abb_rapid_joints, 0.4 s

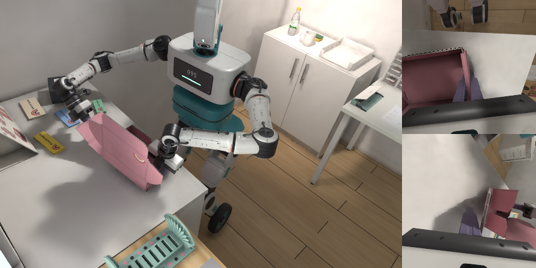R joints 57 51 -50 85 -70 84 -158, 493 -182 32, -6 70 -71, -6 71 71, 0. L joints 94 40 -95 100 97 -76 64, 471 124 15, 1 -20 -98, -8 98 -20, 9. Torso joints 317. Base. Camera 1056 665 973, -63 -40 -67, -61 79 10
T_ROB_R: MoveAbsJ [56.9,50.6,-50.0,84.7,-70.1,83.8,-158.2], vmax, fine, tool0;
T_ROB_R: g_MoveTo 0.0;
T_ROB_L: MoveAbsJ [93.7,39.8,-95.4,100.1,97.4,-76.3,63.9], vmax, fine, tool0;
T_ROB_L: g_MoveTo 8.9;
Set_torso [317.2];
Set_base [0.0,0.0,0.0];

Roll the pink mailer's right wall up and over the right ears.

T_ROB_R: MoveAbsJ [60.0,48.4,-50.2,87.4,-70.6,84.0,-152.2], vmax, fine, tool0;
T_ROB_R: g_MoveTo 40.0;
T_ROB_L: MoveAbsJ [96.2,31.9,-98.0,96.2,95.7,-83.4,68.3], vmax, fine, tool0;
T_ROB_L: g_MoveTo 0.0;
